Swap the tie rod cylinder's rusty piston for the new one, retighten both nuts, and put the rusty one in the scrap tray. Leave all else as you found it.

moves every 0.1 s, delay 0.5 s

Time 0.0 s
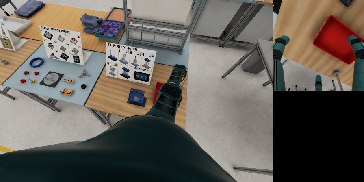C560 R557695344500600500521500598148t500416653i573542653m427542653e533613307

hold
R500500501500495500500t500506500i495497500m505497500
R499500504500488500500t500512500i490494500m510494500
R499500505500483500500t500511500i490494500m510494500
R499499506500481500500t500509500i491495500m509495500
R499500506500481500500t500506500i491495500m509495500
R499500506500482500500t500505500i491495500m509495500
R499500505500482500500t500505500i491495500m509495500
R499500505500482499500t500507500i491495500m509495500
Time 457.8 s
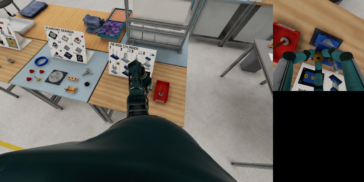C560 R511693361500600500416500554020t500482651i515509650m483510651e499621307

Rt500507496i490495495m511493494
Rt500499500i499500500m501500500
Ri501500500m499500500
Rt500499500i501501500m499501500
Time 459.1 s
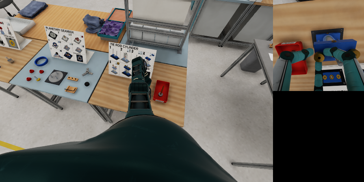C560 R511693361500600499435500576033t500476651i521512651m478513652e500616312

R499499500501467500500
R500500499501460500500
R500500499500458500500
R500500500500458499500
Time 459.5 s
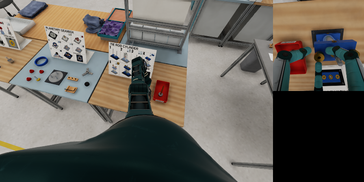C560 R511693361500600499429500570042t500471653i525514652m475515652e500618310

R500500500500458499500
R500501499500463500500
R501503499500473500500
R501503500501484500500
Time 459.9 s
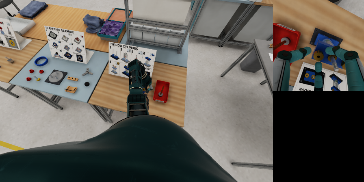C560 R511692361499600500403500522042t500471653i525514652m475515652e498629300

R500502500501493500500
hold
hold
hold
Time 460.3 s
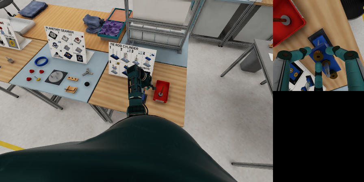C560 R511692361500600499404500473042t500471653i525514652m475515652e498635292

Rt500506500i496498500m504498500
Rt500511500i491495500m509495500
Rt500512500i490494500m510494500
Rt500506500i492495500m509495500
Rm504498500
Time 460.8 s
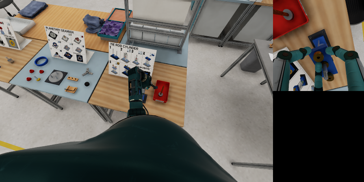C560 R511693361500600500407500464042t500471653i525514652m475515652e498637289

Rt500505498i496498498m505497498
Rt500513494i487493492m514492492
Rt500519490i480488487m522487486
R500500500499512500500t500516492i483490489m519489488
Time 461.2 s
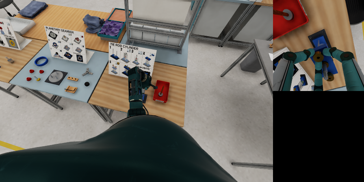C560 R511693361500600500407500464023t500481653i517510653m482510653e498637289

R499500500499534500500t500513494i485491492m516490491
R499500500500549500500
R500499500500554500500t500514493i484491491m517490490
R500499500500555500500t500516492i482489489m520488488
R500500500500555500500t500518491i480488487m522487486
